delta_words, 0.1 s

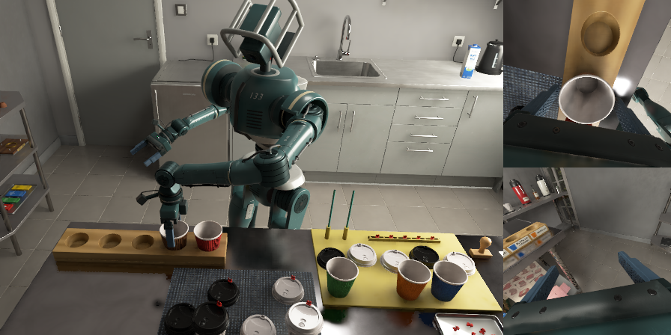R -436 813 1402, -70 38 -60, -65 0 76, 110. L -218 807 939, 0 100 0, 2 0 100, 100. Base. Camera 898, 1 52 85, 100 -3 0

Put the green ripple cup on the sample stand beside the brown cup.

R right 0 L up 6 tipaway 0 B500500500
